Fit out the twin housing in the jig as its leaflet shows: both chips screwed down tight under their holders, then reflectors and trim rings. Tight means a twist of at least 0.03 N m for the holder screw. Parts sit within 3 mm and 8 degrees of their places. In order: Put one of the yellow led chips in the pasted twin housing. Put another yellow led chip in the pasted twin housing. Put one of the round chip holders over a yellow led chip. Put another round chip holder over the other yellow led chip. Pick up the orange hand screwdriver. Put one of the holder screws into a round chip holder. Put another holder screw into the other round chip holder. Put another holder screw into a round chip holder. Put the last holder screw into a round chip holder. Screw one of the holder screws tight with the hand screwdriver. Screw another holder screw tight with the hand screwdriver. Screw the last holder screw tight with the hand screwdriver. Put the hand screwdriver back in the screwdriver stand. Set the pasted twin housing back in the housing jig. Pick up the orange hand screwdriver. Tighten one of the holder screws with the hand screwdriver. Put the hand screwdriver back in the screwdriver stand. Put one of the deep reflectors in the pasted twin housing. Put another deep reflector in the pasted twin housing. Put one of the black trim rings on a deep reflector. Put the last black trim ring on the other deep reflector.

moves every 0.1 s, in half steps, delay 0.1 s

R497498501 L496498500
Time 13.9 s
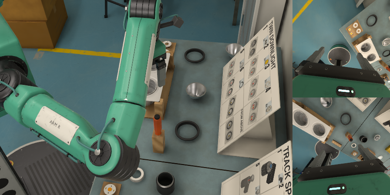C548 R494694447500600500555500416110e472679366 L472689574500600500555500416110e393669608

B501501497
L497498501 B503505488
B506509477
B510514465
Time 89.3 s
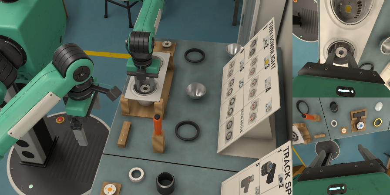C548 R455694401500600500482500402110e383679357 L486753487501600500598499481038e496708580

L499520502500500500500
L499518502
L497516501
L497514501
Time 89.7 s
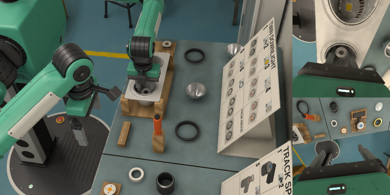C548 R455694401500600500482500402110e383679357 L487758488501600500598499481038e495710580

hold
hold
hold
hold
L497500501
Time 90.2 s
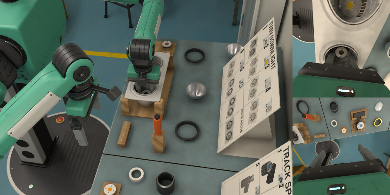C548 R455694401500600500482500402110e383679357 L486760487501600500598499481038e495711580

hold
L497502501
hold
hold
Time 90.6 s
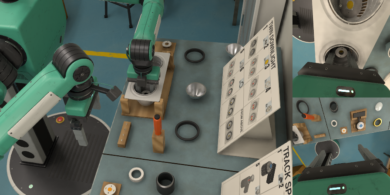C548 R455694401500600500482500402110e383679357 L486760487501600500598499481038e495711580

L499500502
hold
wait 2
L499500504
hold
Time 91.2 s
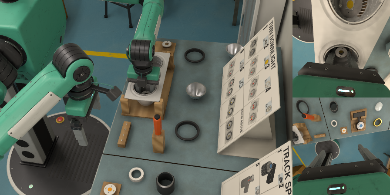C548 R455694401500600500482500402110e383679357 L486761487501600500598499481038e495711580

hold
L497500501
hold
hold
hold
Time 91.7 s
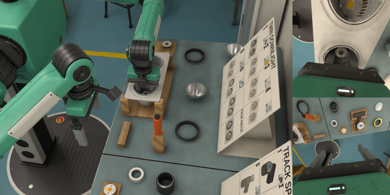C548 R455694401500600500482500402110e383679357 L486761487501600500598499481038e495712580

L499500502
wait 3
L497500501
hold
hold
L499500502
hold
L499498502
hold
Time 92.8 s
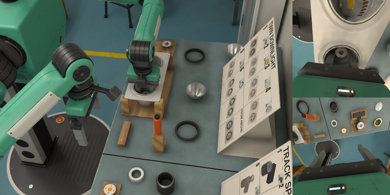C548 R455694401500600500482500402110e383679357 L486762487500600500598500481038e495712580

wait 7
L499498504
hold
hold
hold
L497498501
hold
hold
hold
L499498502500500500503
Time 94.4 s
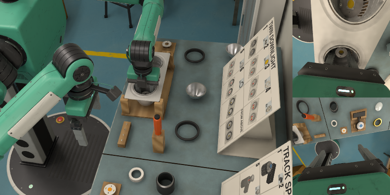C548 R455694401500600500482500402110e383679357 L486762487501600500598499481038e495712580

hold
hold
L497494501
L497492501
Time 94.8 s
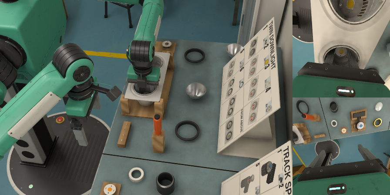C548 R455694401500600500482500402110e383679357 L486762487500600500598500481041e495712580

hold
hold
hold
L499484502
L499468502
